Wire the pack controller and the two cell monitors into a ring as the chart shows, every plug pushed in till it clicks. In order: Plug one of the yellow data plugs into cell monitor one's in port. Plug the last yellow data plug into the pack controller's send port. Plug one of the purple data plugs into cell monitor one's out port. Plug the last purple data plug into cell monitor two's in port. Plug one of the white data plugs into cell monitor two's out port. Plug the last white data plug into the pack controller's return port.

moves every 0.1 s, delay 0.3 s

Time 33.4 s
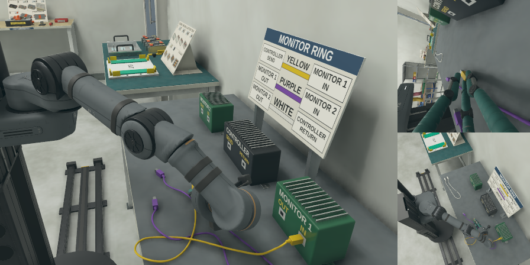C526 R500633430473547584589545504017e476572397

R500474505494506491500
R501474508493508489500
R501482515491510486500
R501491521489512483500
R500497523489514483500
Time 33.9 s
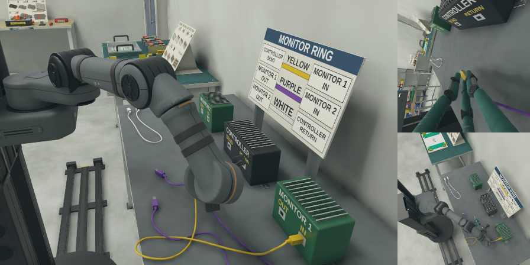C526 R501621432491557582595530489017e475539400

R499500523489514483500
R499501523488514482500
R500501524488514483500e471483537
R500500524489514483500
R500499523489514482500
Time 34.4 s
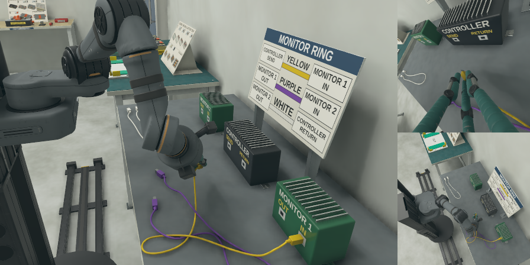C526 R501619444534568565592491461017e461516417

R499500522488514482500
R499500523488514482500
R500499523489514482500
R500498522489515482500
R500498521488515482500
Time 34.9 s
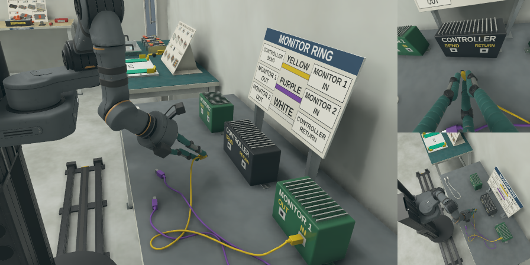C526 R501619457571561537569453445017e445516436

R500499521488515482500
R500499521488515481500
R501501520488515481500
R505505519489515483500
R510510518491513485500
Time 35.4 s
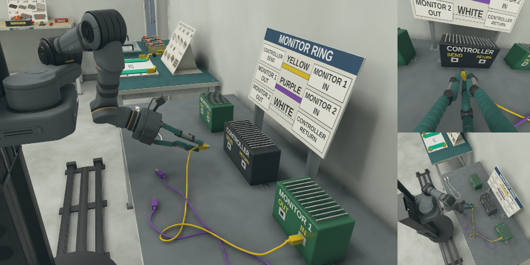C526 R500618470593537504532423445017e444535458

R517515515493509488500
R521517511496506492500
R523512508
R520505507500501499500
R511501504
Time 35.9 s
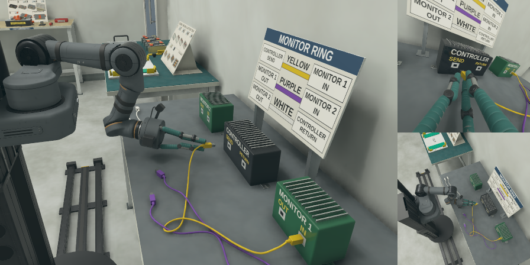C526 R506625477597511481501411455017e449560490

R503500502
hold
hold
hold
R506500502501500499500
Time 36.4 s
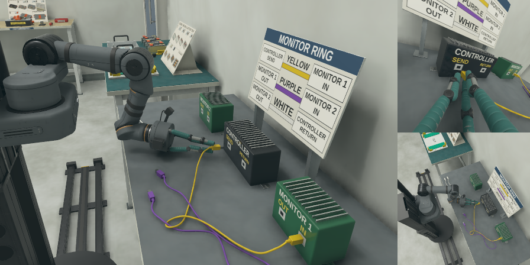C526 R511626479597511480500411455017e453561493

R510500504
R510500504501501500500
R507500503
R504500502
hold
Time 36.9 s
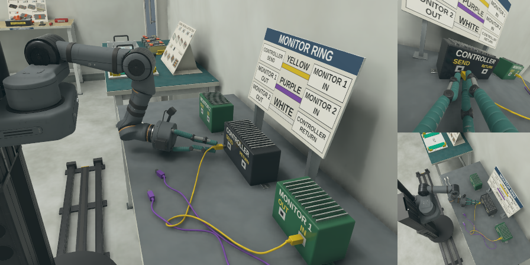C526 R514626480597510479499411454017e455562495

hold
hold
R501500500
R503500500
R505500501
R506500501500499499500
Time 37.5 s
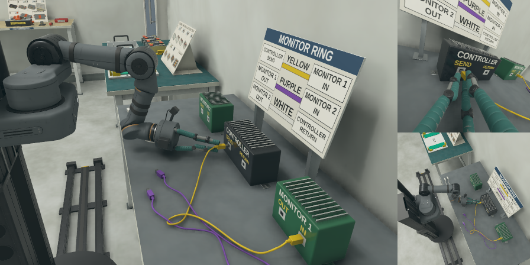C526 R515626481597510479499411454017e456561496

R506501502500499499500
R506501503
R507501504
R508501504
R509501505
